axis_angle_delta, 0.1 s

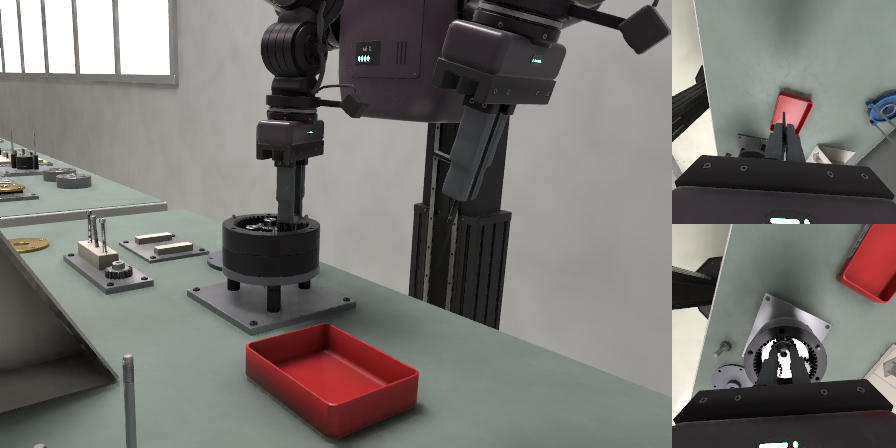R 392 100 132, 0 -1 -100, 87 49 0, 16. L 459 428 222, 4 -26 -97, 99 14 0, 5. Base. Camera 855 725 293, -64 -74 -22, -76 65 4

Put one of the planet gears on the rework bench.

right position: 0.0 0.0 0.6; rotation: 0.53 -0.79 -0.29 0.2; gripper: 0.0
left position: 0.0 0.0 0.0; gripper: 0.0
base: 0.0 0.0 0.0
